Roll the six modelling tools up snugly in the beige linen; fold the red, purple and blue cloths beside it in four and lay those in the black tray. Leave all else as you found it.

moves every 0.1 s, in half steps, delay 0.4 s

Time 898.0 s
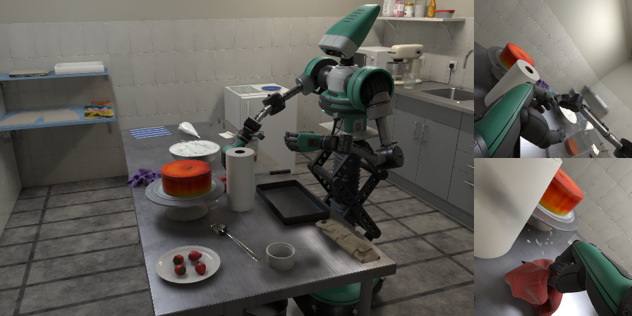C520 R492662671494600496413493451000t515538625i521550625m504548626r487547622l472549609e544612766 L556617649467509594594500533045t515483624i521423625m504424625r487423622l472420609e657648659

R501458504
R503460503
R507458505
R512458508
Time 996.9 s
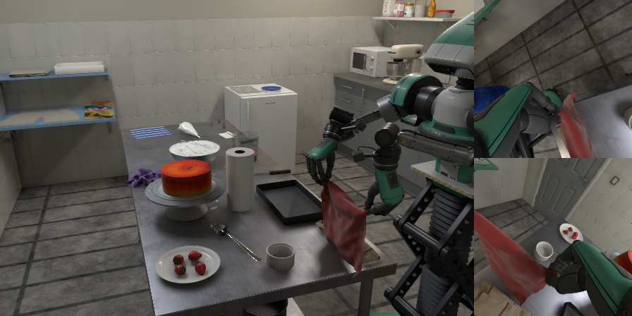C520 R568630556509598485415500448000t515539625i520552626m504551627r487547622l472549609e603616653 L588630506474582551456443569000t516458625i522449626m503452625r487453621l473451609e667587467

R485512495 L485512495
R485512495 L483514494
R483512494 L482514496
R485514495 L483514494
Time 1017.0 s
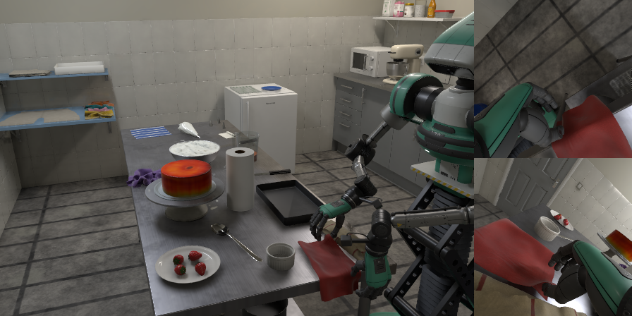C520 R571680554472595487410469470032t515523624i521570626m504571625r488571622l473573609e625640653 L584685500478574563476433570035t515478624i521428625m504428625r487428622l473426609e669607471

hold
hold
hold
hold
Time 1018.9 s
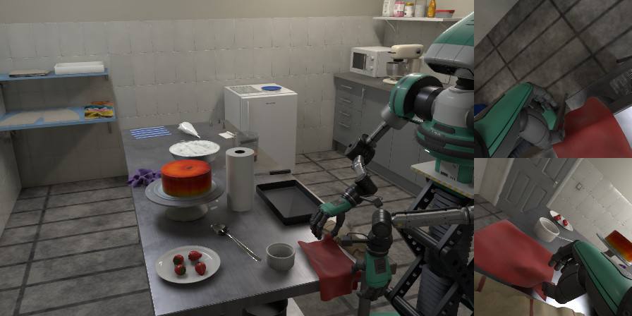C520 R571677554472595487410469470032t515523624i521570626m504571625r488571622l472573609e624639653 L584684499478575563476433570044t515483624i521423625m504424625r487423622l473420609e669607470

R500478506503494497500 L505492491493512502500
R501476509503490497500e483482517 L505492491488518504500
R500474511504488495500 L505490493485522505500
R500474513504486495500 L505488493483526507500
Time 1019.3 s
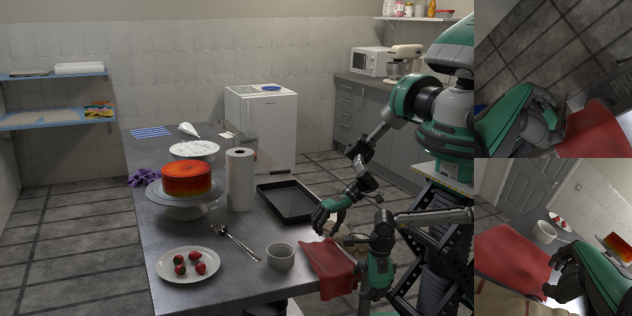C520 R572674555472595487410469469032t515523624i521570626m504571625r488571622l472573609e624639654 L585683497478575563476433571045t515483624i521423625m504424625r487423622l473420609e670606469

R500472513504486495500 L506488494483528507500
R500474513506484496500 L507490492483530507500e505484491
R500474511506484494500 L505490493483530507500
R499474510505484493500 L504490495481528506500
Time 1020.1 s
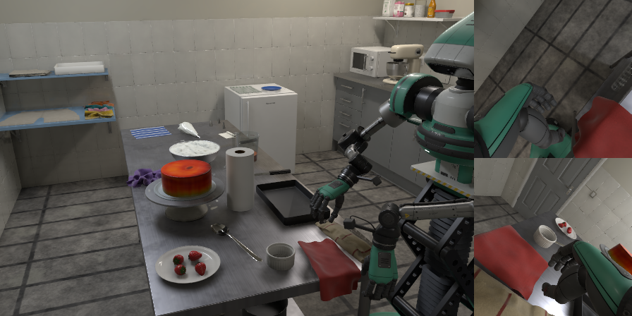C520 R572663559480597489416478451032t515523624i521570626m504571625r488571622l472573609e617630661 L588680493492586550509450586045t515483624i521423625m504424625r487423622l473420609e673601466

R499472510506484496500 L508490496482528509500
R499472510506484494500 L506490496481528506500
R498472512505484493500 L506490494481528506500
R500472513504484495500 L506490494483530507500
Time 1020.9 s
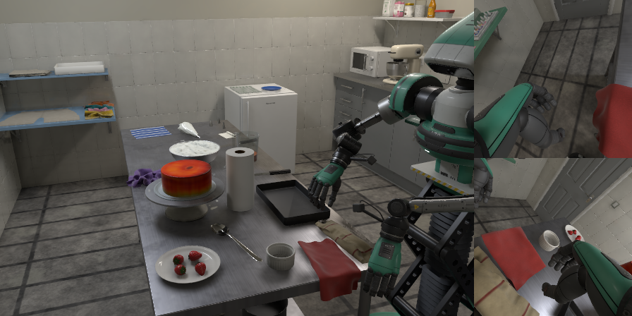C520 R572652564490599493428488432032t515523624i521570626m504571625r488571622l472573609e612621667 L591676490500596527550477584045t515483624i521423625m504424625r487423622l473420609e679598463

R499474510504484495500 L510492495481528506500
R498474512504486495500 L510492495481530506500
R498474512506486496500 L508490494483528507500
R499474510504486495500 L506492496485526505500
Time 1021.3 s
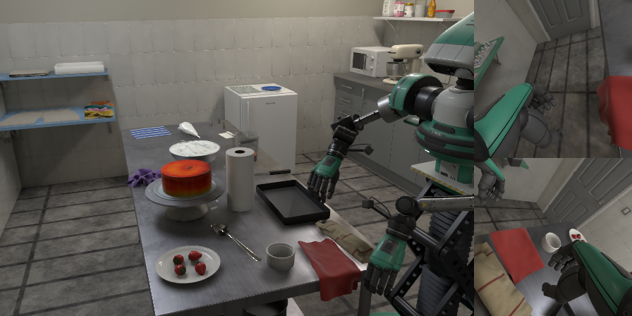C520 R573647567494600496435493424032t515523624i521570626m504571625r488571622l472573609e610617669 L592674488499599514567490573045t515483624i521423625m504424625r487423622l473420609e683596462

R500478506504488495500 L506494496488522504500
R498486506503492497500 L506496496490516503500
R499492504503494499500 L503498497494510504500
hold
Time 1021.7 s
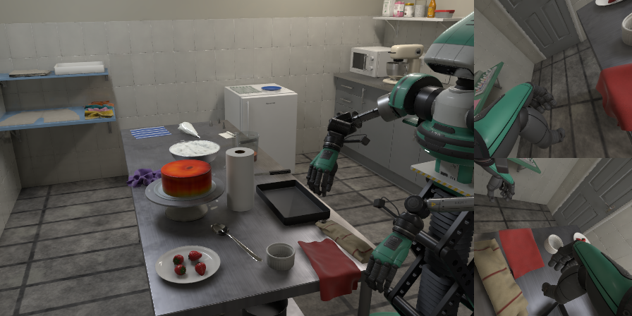C520 R572641569498600499444498417032t515523624i521570626m504571625r488571622l472573609e608613670 L594672487496600502581502558045t515483624i521423625m504424625r487423622l473420609e687595460

R502498501
hold
L500498500
hold
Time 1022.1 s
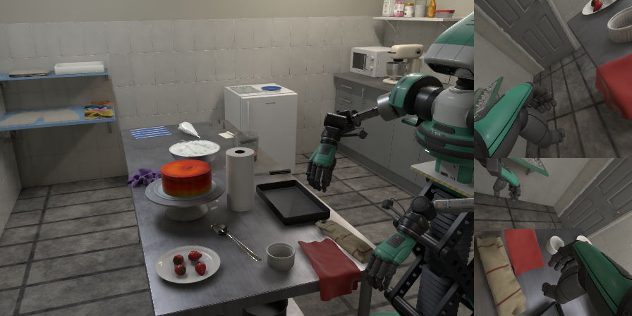C520 R572639570500600500449500414032t515523624i521570626m504571625r488571622l472573609e608612669 L595672486493600496587508549045t515483624i521423625m504424625r487423622l473420609e689594460

hold
R502504501 L499504502e499512502
R502518501e500522500 L499518502e508540503
R500536500501500498500e501546496 L502536501e514570503
R500550500e502562494 L503550499499500497500e517586506
R498554499e503564497 L500554500e513584507
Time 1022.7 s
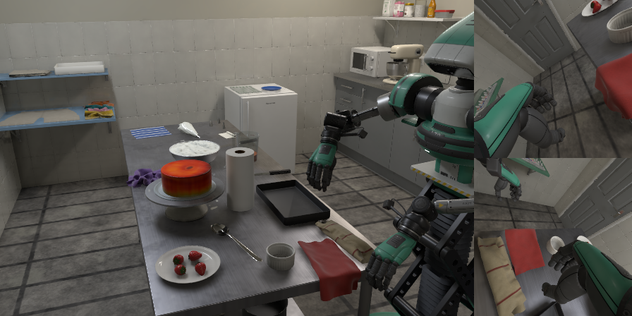C520 R572639570500600500449500414032t515523624i521570626m504571625r488571622l472573609e608612670 L595671486493600496587508549045t515483624i521423625m504424625r487423622l473420609e690595460

R499550502500500500500e501558498 L500550500e511576506
R499542502e499554497 L500544500e509568503
R500536500e497552497 L500538500e509562503
R501534498e495550496 L499534502e509560503
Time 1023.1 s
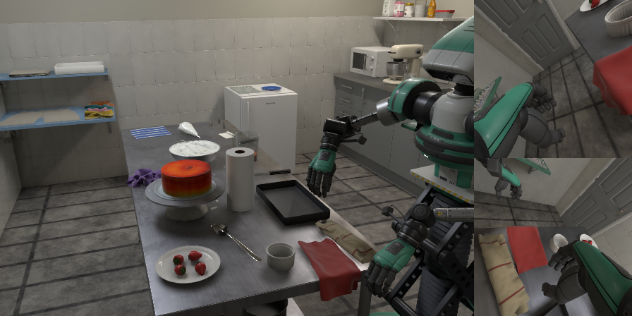C520 R573647570501600501449501414032t515523624i521570626m504571625r488571622l472573609e608624669 L595680486494600496587507549045t515483624i521423625m504424625r487423622l473420609e692611461

R500532500e495550496 L500532500e511564504
R500522500e491548495 L500522500e512562502
R502506501499500502500e495530496 L500506500499500502500e511542504
Le507518505
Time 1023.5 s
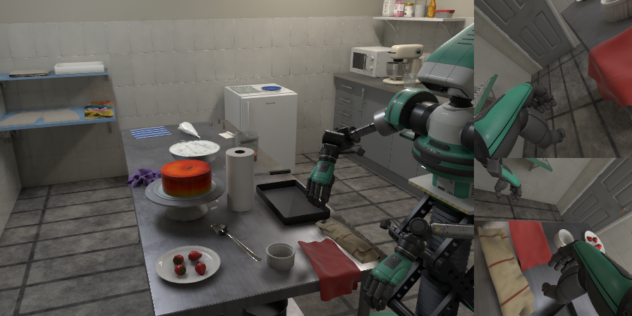C520 R572656570501600500449501414032t515523624i521570626m504571625r488571622l472573609e608635668 L595689486494600496587507549045t515483624i521423625m504424625r487423622l473420609e694624462

hold
hold
hold
R498502499 L499502502501502503500
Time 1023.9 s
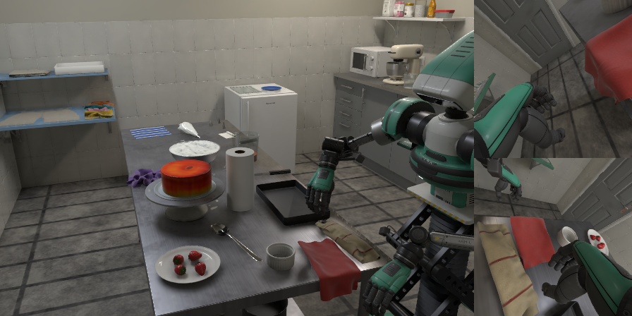C520 R572660570500600500449500414032t515523624i521570626m504571625r488571622l472573609e607641667 L595693486493600496587508549045t515483624i521423625m504424625r487423622l473420609e696633463

L499500502502506505500
L500498500503512510500
L500500500504516514500
L498500499504520518500
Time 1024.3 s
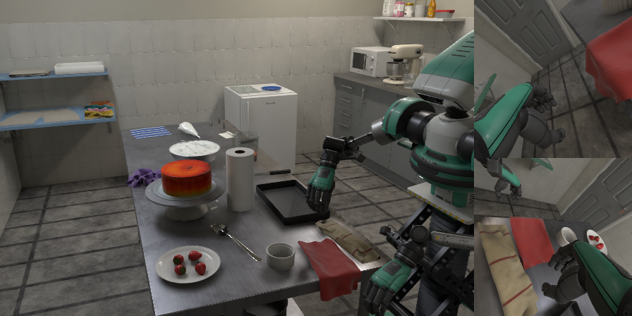C520 R573660570500600500449500414032t515523624i521570626m504571625r488571622l472573609e607641668 L595693486493600495587508549045t515483624i521423625m504424625r487423622l473420609e697633463

L498500499503524520500
L498500499505524523500
L497500501507524524500
L497500501507526524500
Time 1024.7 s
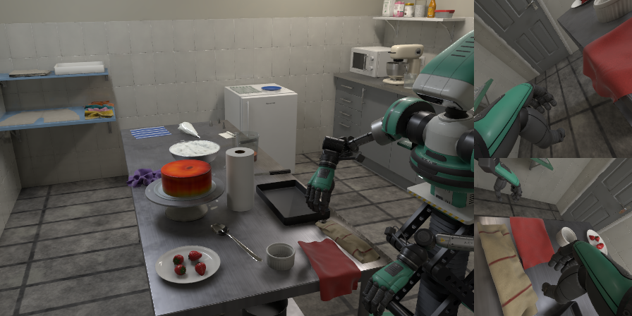C520 R573660570500600500449500414032t515523624i521570626m504571625r488571622l472573609e607641667 L594693486485599499590515541045t515483624i521423625m504424625r487423622l473420609e701630461

L498500499505526523500
L498500499505524523500
L497500501505526523500
L497500501505526523500
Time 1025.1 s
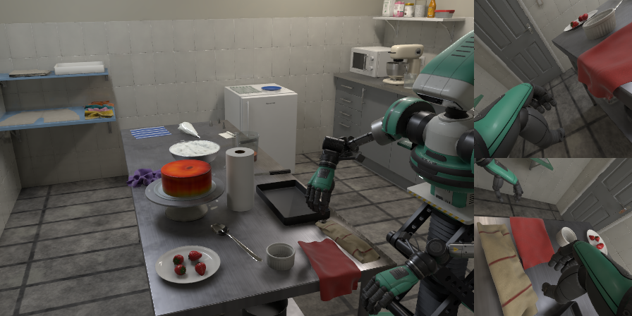C520 R573660570500600500449500414032t515523624i521570626m504571625r488571622l472573609e607641667 L593692487469595506593528525045t515483624i521423625m504423625r487423622l473420609e706626460

L497502501505526523500
L498502499507524522500
L496500499507524522500
L496500499505524523500
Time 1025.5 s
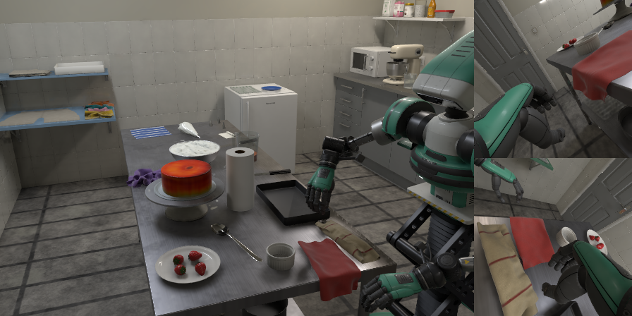C520 R573660570500600500449500414032t515523624i521570626m504571625r488571622l472573609e607641667 L592692487456589516590543509045t515483624i521423625m504423625r487423622l473420609e710627462

L496500499505526523500
L496500499505526523500
L496500501505526523500
L496502501505524523500e476544526
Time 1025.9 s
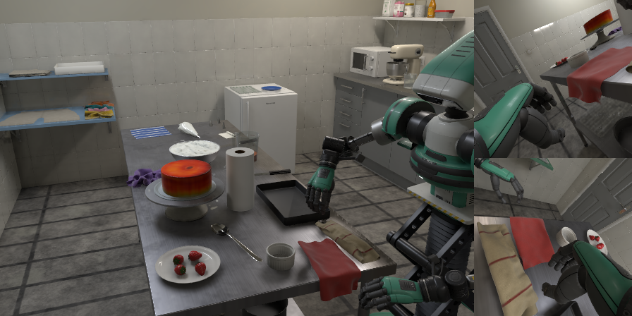C520 R573660570500600500449500414032t515523624i521570626m504571625r488571622l472573609e607641667 L591692487446579529581558493045t515483624i521423625m504423625r487423622l473420609e714638467

L494502500505524523500
L496502501505526521500
L496500501505526521500
L494500500507526522500
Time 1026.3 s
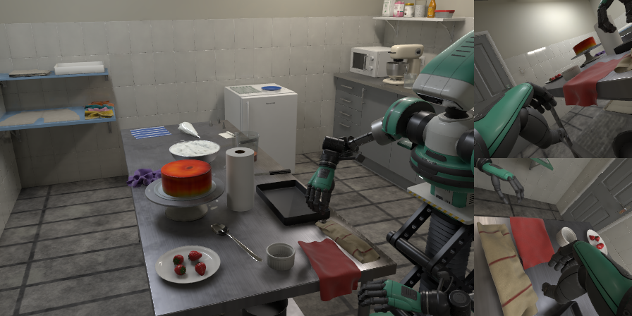C520 R573660570500600500449500414032t515523624i521570626m504571625r488571622l472573609e607641667 L590691488441570541570570483045t515483624i521423625m504423625r487423622l473420609e710646472

L493500502505526523500
L494500500505526523500
L494500500505524521500
L494500500504522518500
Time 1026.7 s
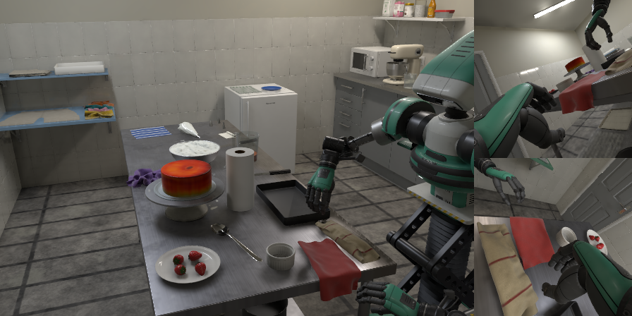C520 R573660570500600500449500414032t515523624i521570626m504571625r488571622l472573609e607641667 L589691488439558554554580474045t515483624i521423625m504423625r487423622l473420609e701653476

L496500501503518516500
L496500501502514511500
L497500501502510507500
hold
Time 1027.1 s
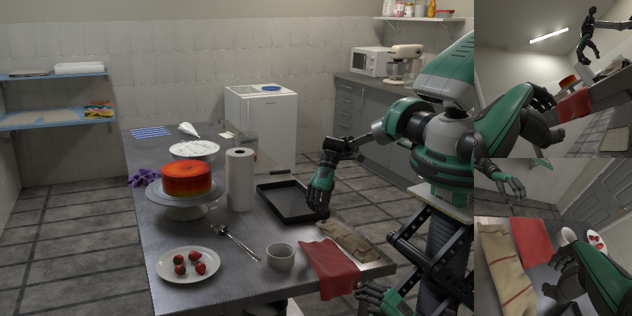C520 R573660570500600500449500414032t515523624i521570626m504571625r488571622l472573609e607641667 L588691489441546567535589470045t515483624i521423625m504423625r487423622l473420609e686655479

hold
hold
hold
hold
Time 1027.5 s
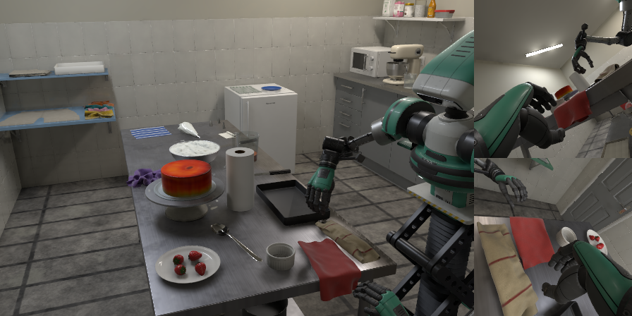C520 R572660570500600500449500414032t515523624i521570626m504571625r488571622l472573609e607641667 L587691489445540573525592468045t515483624i521423625m504423625r487423622l473420609e678655481

L501500498
hold
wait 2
L502500501499498497500t500505500i500495500m500495500r500495500l500496500
L502500501498494493500t500511500i500489500m500489500r500489500l500490500
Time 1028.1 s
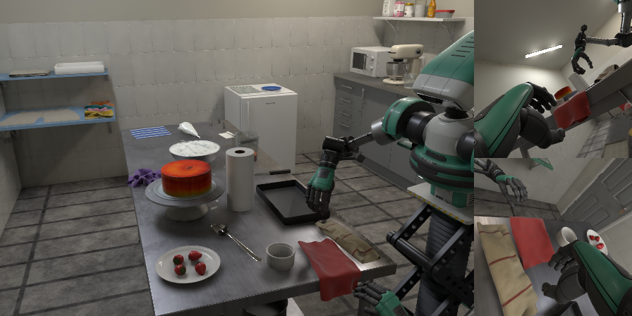C520 R572660570500600500449500414032t515523624i521570626m504571625r488571622l472573609e607641667 L587691489445540573525591468045t515483624i521423625m504423625r487423622l473420609e678655481

L503498497498488489500t500515500i500485500m500485500r500485500l500486498
L505496498496482486500t500517500i500483500m500483500r500484499l500486496
L505496498494476481500t500518499i500483499m500483500r500483499l499487494
L505496498493474476500i500489499m500488500
L505494498494472475500r500493500
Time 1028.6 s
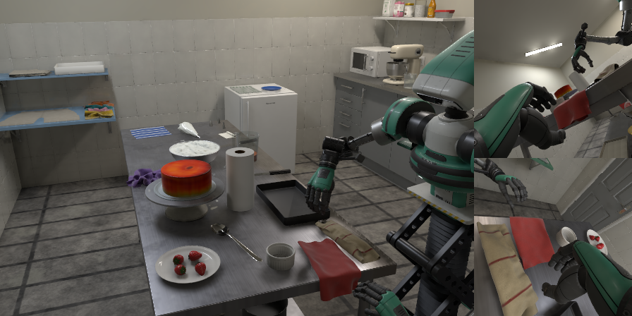C520 R572660570500600500449500414032t515523624i521570626m504571625r488571622l472573609e607641667 L587691489444543571529590468059t515490624i521416626m504416625r487415622l473412609e683655480

L505492498493472476500l501500500
L505492498493472476500
L505494498493472476500
L505494498493472476500
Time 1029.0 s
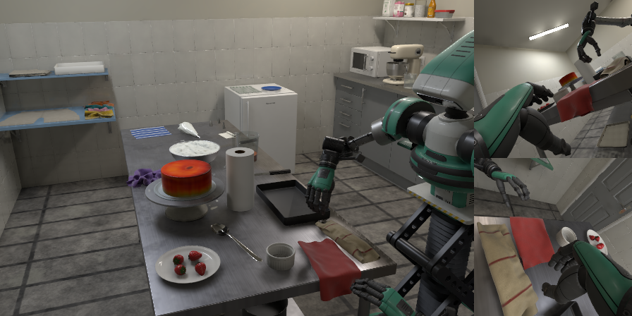C520 R573660570500600500449500414032t515523624i521570626m504571625r488571622l472573609e607641667 L588691487440556557550582472096t515510623i521396625m504396626r487396621l472398603e698652475

L504494499494474475500l500499500
L504494499494474475500
L504496499493472476500l499499499
L503494499493472476500
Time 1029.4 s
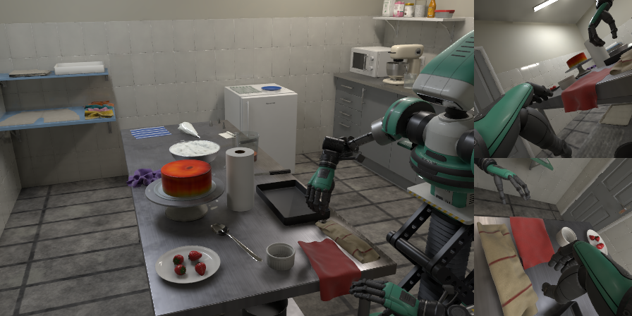C520 R573660570500600500449500414032t515523624i521570626m504571625r488571622l472573609e607641667 L589690486441569542568570480096t515511623i521396625m504396626r487395622l473399604e709645471

L501494498493474476500
L501492498493476478500l500499500
L501494496495476479500
L502494494493476478500
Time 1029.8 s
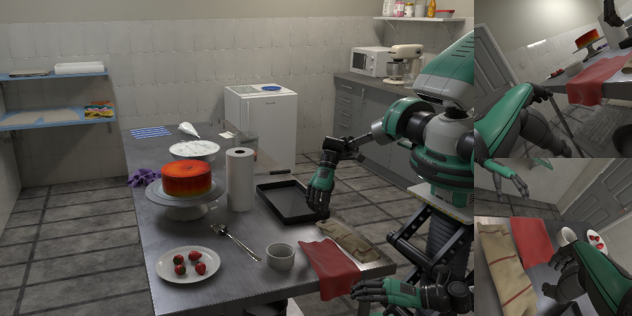C520 R573660570500600500449500414032t515523624i521570626m504571625r488571622l472573609e607641667 L590690486447579530581558491096t515511623i521396625m504396626r487395622l472398603e712634465

L505496493493474476500
L506498496492474474500
L505498498492474474500
L503498499494474475500
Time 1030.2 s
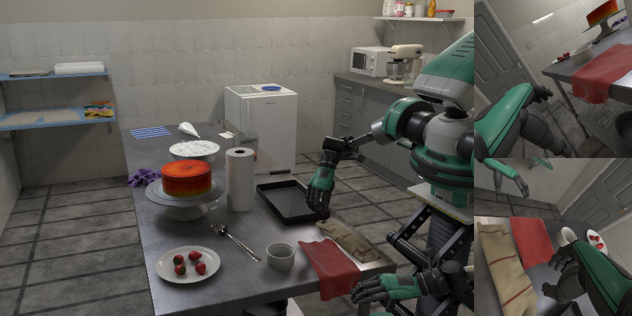C520 R572660570500600500449500414032t515523624i521570626m504571625r488571622l472573609e607641667 L590689485456588518590544504096t515511623i521396625m504396626r487395622l472396603e706619459

L501498498494474475500
L498498499494474475500
L498496499496474475500
L497496501502474477500
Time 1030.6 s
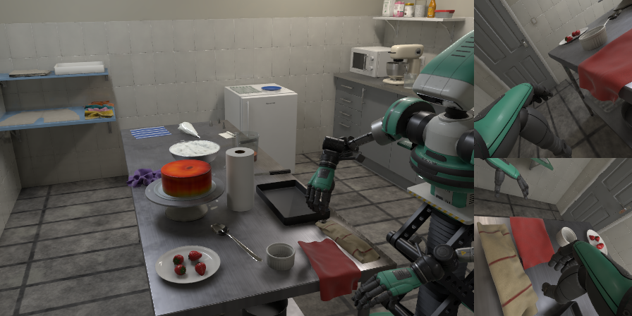C520 R573660570500600500449500414032t515523624i521570626m504571625r488571622l472573609e607641667 L592689483470595506594528520096t515511623i521396625m504396626r487395622l472397603e702617458

L495498502509474480500
L490500503516474484500
L490502505520476486500
L490500505523476489500
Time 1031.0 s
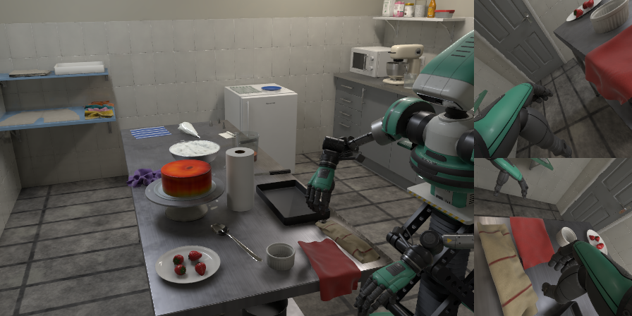C520 R573660570500600500449500414032t515523624i521570626m504571625r488571622l472573609e607641667 L592688483487599500592512538096t515511623i521396625m504396626r487395622l472397603e695620458

L489502507525476490500
L489504507526476488500
L487502506526476488500
L489502507527476490500
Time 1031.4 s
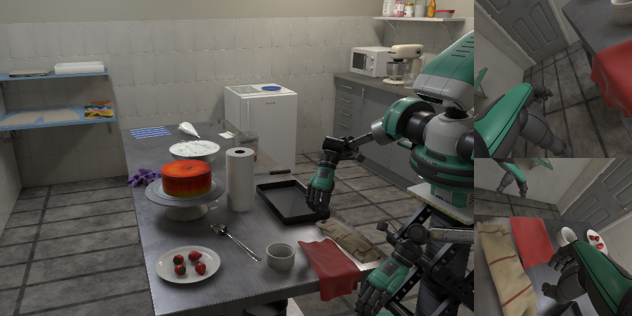C520 R573660570500600500449500414032t515523624i521570626m504571625r488571622l472573609e607641667 L591689484498599511584496554096t515511623i521396625m504396626r487395622l472397603e690622459

L490502505527474490500
L490502505525474490500
L490502505525476490500
L490504505525476490500
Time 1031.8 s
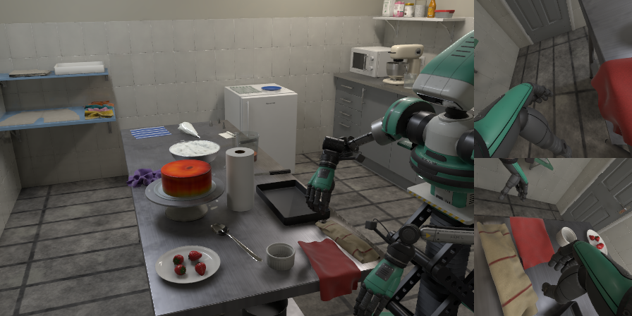C520 R573660570500600500449500414032t515523624i521570626m504571625r488571622l472573609e607641667 L589689486503596529572478566096t515511623i521396625m504396626r487395622l472397603e685624460

L490504505526476488500
L489504507526476488500
L491504507525476490500
L493506508525474490500
